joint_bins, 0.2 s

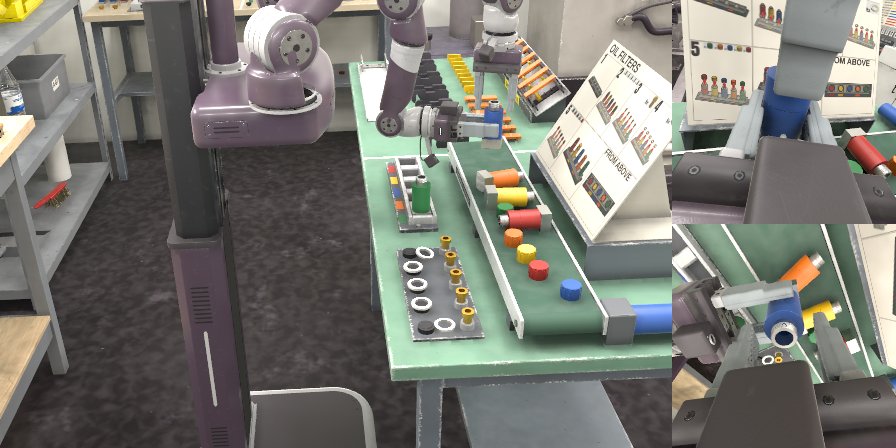R joints -28 49 5 78 0 48 -43, 493 42 1111, -2 0 -100, 95 -32 -1, 57. L joints -19 51 64 77 1 -102 0, 495 43 1059, 95 -32 1, -32 -95 0, 39. Torso joints 904. Base. Camera 118 -1517 1683, 2 88 -47, 100 -4 -4

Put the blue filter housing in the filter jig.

128 133 131 127 128 121 128 154 128 128 128 128 128 128 128 1 128 128 128 128
